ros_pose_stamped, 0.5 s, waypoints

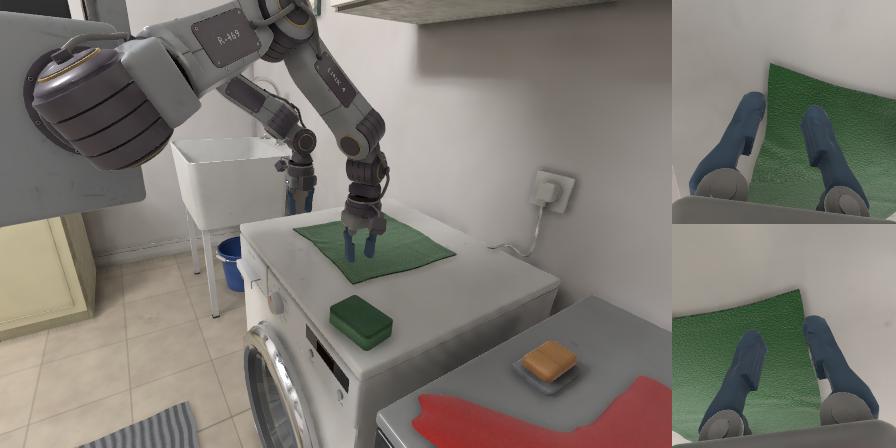R 429 -222 68, 1 0 -100, -97 25 -1, 29. L 487 51 68, 0 0 -100, 97 -23 0, 28. Base. Camera -42 -631 399, 64 66 -40, 73 -68 5
right_pose: {position: {x: 0.4285, y: -0.2216, z: 0.0684}, orientation: {x: -0.613, y: 0.790, z: -0.002, w: 0.004}}
right_gripper: {position: 0.0286}
left_pose: {position: {x: 0.4874, y: 0.0507, z: 0.0676}, orientation: {x: -0.785, y: -0.620, z: 0.001, w: 0.001}}
left_gripper: {position: 0.0276}
base: {forward: 0.0000, left: 0.0000, turn_left: 0.000}

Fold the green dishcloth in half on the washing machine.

right_pose: {position: {x: 0.4282, y: -0.2171, z: 0.0155}, orientation: {x: -0.619, y: 0.785, z: -0.001, w: 0.002}}
left_pose: {position: {x: 0.4870, y: 0.0498, z: 0.0155}, orientation: {x: -0.785, y: -0.620, z: 0.000, w: -0.001}}
base: {forward: 0.0001, left: 0.0002, turn_left: 0.000}
